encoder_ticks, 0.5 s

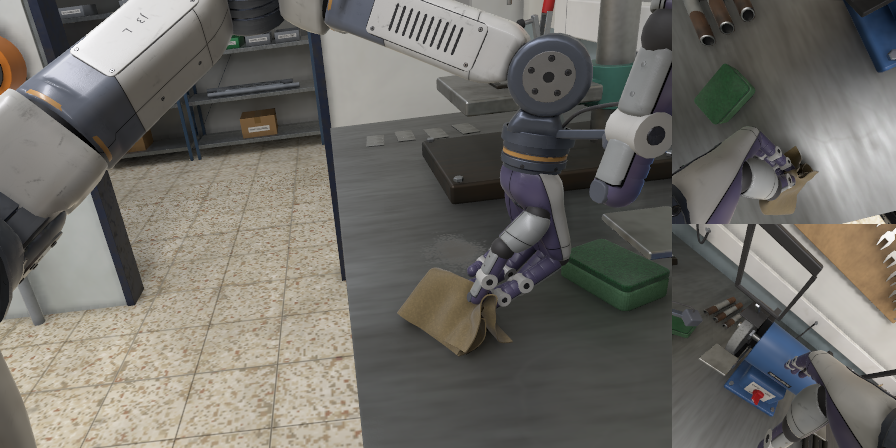R joints 118 16 -79 92 -99 99 -105, 521 16 273, 0 0 -100, 100 0 0, 96, tips 15 -12 123, 21 106 124, 4 106 125, -13 107 122, -28 104 102. L joints -50 139 34 89 129 -75 39, 491 287 43, -71 -18 -68, -66 -16 73, 0, tips 15 -38 125, 22 -50 126, 4 -50 126, -13 -47 122, -28 -48 109. Torso joints 592. Camera 356 -173 355, -1 91 -42, 99 -4 -11
3387,2228,1151,3097,925,3173,852,96,15,-12,123,21,106,124,4,106,125,-13,107,122,-28,104,102,1477,3631,2437,3064,3516,1198,2487,0,15,-38,125,22,-50,126,4,-50,126,-13,-47,122,-28,-48,109,592

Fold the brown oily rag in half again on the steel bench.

3387,2229,1151,3098,925,3173,852,96,15,-12,123,21,106,124,4,106,125,-13,107,122,-28,104,102,1412,3659,2454,2969,3542,1172,2435,0,16,-50,122,21,-42,123,5,-47,124,-13,-48,122,-28,-49,109,592
